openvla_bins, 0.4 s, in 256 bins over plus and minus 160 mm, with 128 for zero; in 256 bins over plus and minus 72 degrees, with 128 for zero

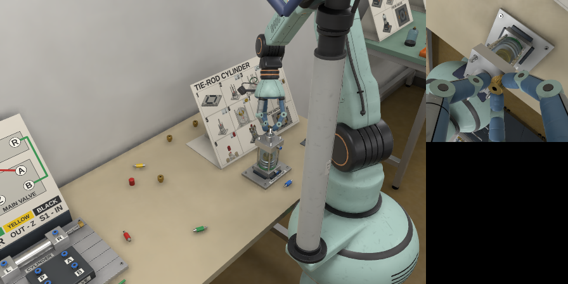R 179 -49 1302, 1 99 15, 72 -11 68, 16, tips 0 -17 146, 14 7 145, -13 8 146. Base. Camera 916, 0 -79 -61

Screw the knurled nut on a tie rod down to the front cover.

128 128 128 129 212 141 2 128 128 128 128 128 128 127 126 128 128 128 128
